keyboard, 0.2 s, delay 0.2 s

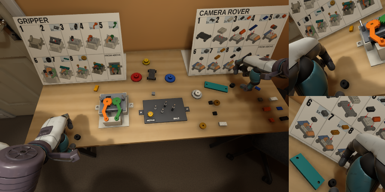R 429 520 376, -1 100 1, -7 -1 100, 35, tips 23 20 139, 23 96 141, 9 55 93. L -273 540 126, 0 100 2, 34 2 -94, 34, tips 23 -20 139, 23 -96 141, 9 -55 93. Base. Camera 601, 0 87 49, 100 0 0

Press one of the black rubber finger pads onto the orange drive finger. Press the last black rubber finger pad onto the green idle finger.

R> d1 f5 w1
